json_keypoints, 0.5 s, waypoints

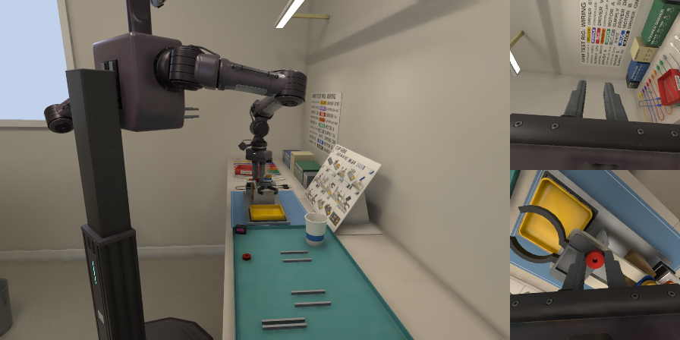R 445 -161 1010, 0 0 -100, 3 100 0, 25. L 446 264 1258, 94 -35 1, 1 0 -100, 24. Base. Camera -413 -919 1349, 72 65 -26, 67 -74 2
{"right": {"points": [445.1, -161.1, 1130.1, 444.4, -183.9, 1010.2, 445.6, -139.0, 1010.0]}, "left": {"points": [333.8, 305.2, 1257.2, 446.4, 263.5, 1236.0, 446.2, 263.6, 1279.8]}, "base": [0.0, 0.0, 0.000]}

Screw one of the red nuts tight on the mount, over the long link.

{"right": {"points": [444.9, -161.6, 1129.7, 440.7, -190.6, 1009.5, 448.5, -131.2, 1009.8]}, "left": {"points": [333.8, 305.1, 1257.4, 446.4, 263.4, 1236.1, 446.2, 263.4, 1279.9]}, "base": [0.0, 0.1, 0.000]}
